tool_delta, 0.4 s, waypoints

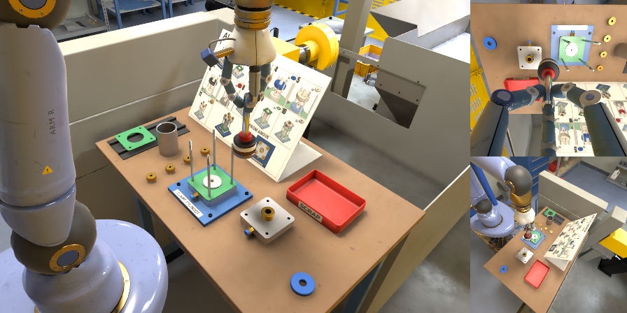R 32 343 582, 0 100 0, -19 0 98, 8, tips 0 -13 145, 11 6 145, -10 5 144. Base. Camera 646, 2 64 77, 100 -3 0

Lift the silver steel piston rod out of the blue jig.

R400391537500500500492t501513493i486490490m512493492
